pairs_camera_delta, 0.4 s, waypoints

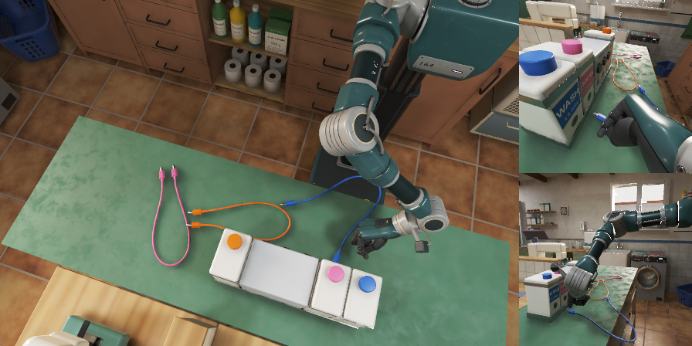R 288 229 983, -17 78 60, -94 -30 13, 0, tips 9 54 119, 20 35 117, 6 45 72, -10 40 63, -21 39 57. Base. Camera 1945, 0 -39 -92

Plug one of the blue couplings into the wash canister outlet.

position x=-45 y=+0 z=+26 rotation rx=-3.2 ry=+3.7 rz=+11.7 grip=+16 thumb thumb_x=+6 thumb_y=-29 thumb_z=+6 index index_x=-5 index_y=+33 index_z=+8 middle middle_x=+0 middle_y=-1 middle_z=+2 ring ring_x=+0 ring_y=+0 ring_z=+2 little little_x=+0 little_y=+0 little_z=+2 | base forward=+0 left=+0 turn_left=+0.0
